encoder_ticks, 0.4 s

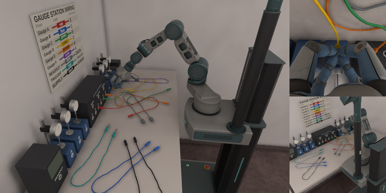R joints 73 -62 29 107 -9 7 -55, 646 -211 923, 61 4 -79, 51 74 44, 7, tips 0 -15 155, 14 0 154, 0 10 153, -10 0 152. Torso joints 589. Base. Camera 287 956 1566, 11 -85 -52, -99 -13 0
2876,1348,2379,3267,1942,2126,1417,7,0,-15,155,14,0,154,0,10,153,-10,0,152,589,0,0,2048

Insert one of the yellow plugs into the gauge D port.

2860,1362,2389,3242,1944,2151,1415,0,0,-9,152,3,0,148,0,4,149,-4,0,149,589,0,0,2048
